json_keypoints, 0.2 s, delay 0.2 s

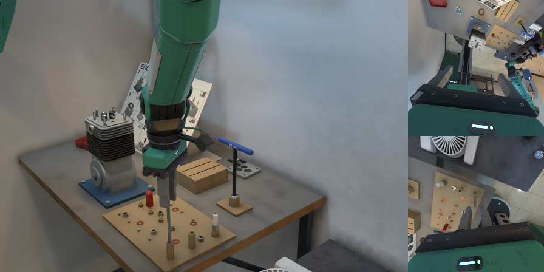R 234 -449 154, 0 0 -100, -96 -28 0, 21. L 603 -60 559, -55 -7 -83, -1 -100 9, 110. Base. Camera -347 -987 610, 74 56 -38, 60 -80 -1
{"right": {"points": [234.8, -449.1, 273.7, 254.1, -443.6, 153.6, 214.8, -455.1, 153.7]}, "left": {"points": [669.1, -52.2, 658.5, 602.3, -125.1, 564.5, 603.7, 4.3, 553.0]}, "base": [0.0, 0.0, 0.000]}

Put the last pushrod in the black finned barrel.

{"right": {"points": [237.6, -445.8, 263.0, 256.9, -440.3, 142.9, 217.6, -451.8, 143.0]}, "left": {"points": [669.6, -52.5, 658.2, 602.7, -125.4, 564.2, 604.1, 4.1, 552.7]}, "base": [0.1, 0.1, 0.000]}
